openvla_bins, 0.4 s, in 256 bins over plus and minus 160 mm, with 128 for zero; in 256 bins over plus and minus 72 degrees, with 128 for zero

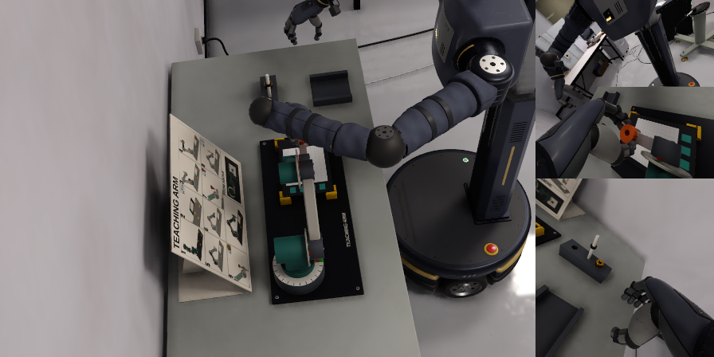R 116 -431 2124, 11 58 81, -99 12 5, 52, tips 15 13 124, 21 80 126, 4 80 125, -12 81 122, -28 82 109. L 89 -113 1855, 11 57 81, -63 67 -39, 26, tips 16 -26 124, 24 -68 126, 6 -67 125, -10 -43 56, -22 -42 51. Base. Camera 1625, -12 -57 -81

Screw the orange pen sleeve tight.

128 128 128 128 128 128 137 128 128 128 128 128 128 128 128 128 128 128 128 128 128 128 128 128 128 137 172 189 29 129 126 127 128 128 128 128 129 128 128 128 128 128 128 128 128 128 128
